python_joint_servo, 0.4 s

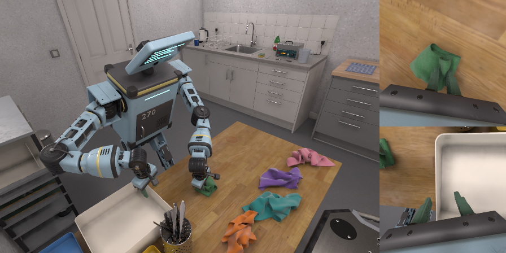R joints 87 66 -79 119 83 -81 38, 400 -292 897, -3 13 -99, 23 -96 -14, 55. L joints 89 -16 -94 38 69 -90 69, 511 -41 789, -6 28 -96, 20 -94 -28, 17. Torso joints 456. Base. Camera 1008 -601 1651, -61 58 -54, 71 70 -4
right.servo_j([1.521, 1.153, -1.378, 2.075, 1.451, -1.406, 0.667])
right.gripper.move(0.055)
left.servo_j([1.547, -0.281, -1.634, 0.657, 1.199, -1.579, 1.208])
left.gripper.move(0.017)
torso.move(0.456)
base.move(0.000, 0.000, 0.000)

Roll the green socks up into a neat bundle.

right.servo_j([1.522, 1.153, -1.377, 2.076, 1.452, -1.408, 0.668])
left.servo_j([1.557, -0.217, -1.634, 0.769, 1.233, -1.523, 1.249])
left.gripper.move(0.026)
